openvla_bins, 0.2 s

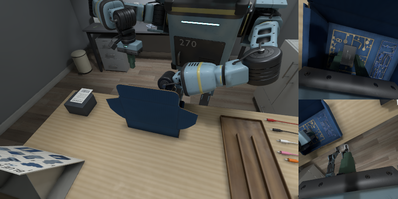R -82 -168 710, 7 71 70, -88 -29 38, 0. L 83 94 720, 2 81 58, -96 -15 25, 34. Base. Camera 602, -7 -71 -70

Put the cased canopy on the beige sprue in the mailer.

128 128 128 128 128 128 1 128 128 128 128 128 128 73 128 128 128
